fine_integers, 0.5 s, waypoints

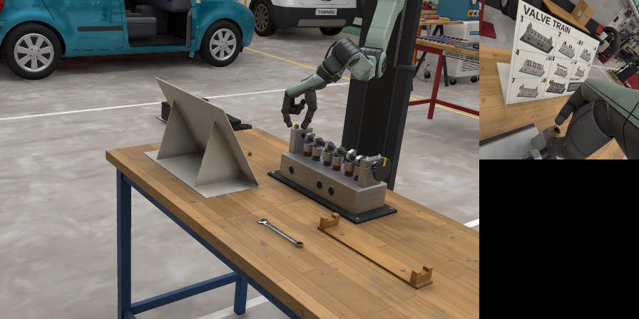R 671 -252 1045, 0 0 -100, -3 -100 0, 12, tips 19 34 148, 21 79 150, 8 52 89, -13 48 79. Base. Camera 2387 -59 1549, -92 -20 -35, -23 97 7
67150,-25187,104491,-31363,452,5,1230,1930,3413,14849,2058,7885,14995,757,5221,8898,-1345,4823,7942,0,0,0

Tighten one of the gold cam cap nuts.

67199,-25289,104358,-29547,-10422,8,1230,1950,3422,14851,1986,7899,14959,743,5238,8929,-1344,4816,7927,-3,0,-4
